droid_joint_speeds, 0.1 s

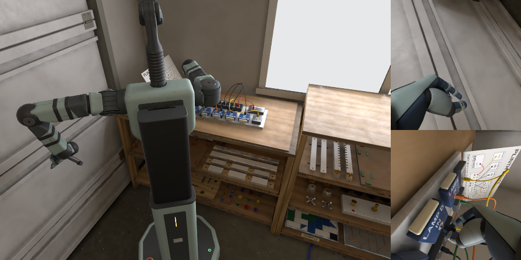R joints 96 -9 -17 85 6 43 -31, 615 -306 86, 42 -61 -67, 83 55 2, 2, tips 14 29 104, 14 48 106, 5 38 53, -8 36 47. L joints 53 102 42 118 -52 56 -140, 167 595 96, -24 71 -66, -96 -26 8, 1, tips 13 -29 105, 13 -49 106, 5 -36 62, -8 -33 55. Torso joints 841. Base. Camera -914 3 996, 80 -12 -58, -17 -99 -3

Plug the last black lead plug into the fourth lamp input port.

[0.00, 0.00, 0.01, -0.02, 0.01, -0.02, 0.00, 1.00, 0.000, 0.000, 0.000, 0.000, 0.000, 0.000, 0.000, 0.000, 0.000, 0.000, 0.000, 0.000, 0.00, 0.00, 0.00, 0.00, 0.00, 0.00, 0.00, 0.99, 0.000, 0.000, 0.000, 0.000, 0.000, 0.000, 0.000, 0.000, 0.000, 0.000, 0.000, 0.000, 0.000, 0.000, 0.000, 0.00]
